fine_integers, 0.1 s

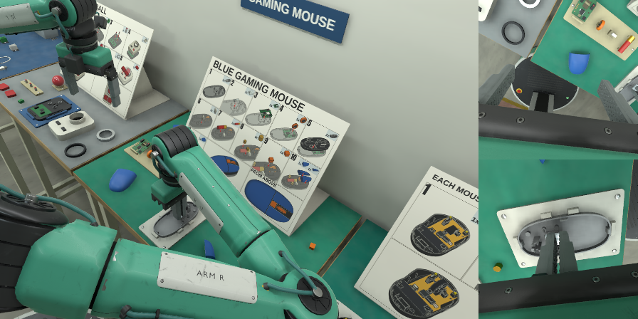R 397 -295 829, -1 1 -100, -93 36 1, 4. L 500 -23 1023, 0 0 -100, 0 -100 0, 110. Camera -54 -566 1478, 71 21 -67, 35 -94 7
39677,-29480,82910,17804,-25868,-120,434,50030,-2309,102304,-31395,-1,30,11000

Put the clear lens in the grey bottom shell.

39842,-29507,82618,17803,-25866,-124,588,50014,-2321,102312,-31406,-1,14,11000
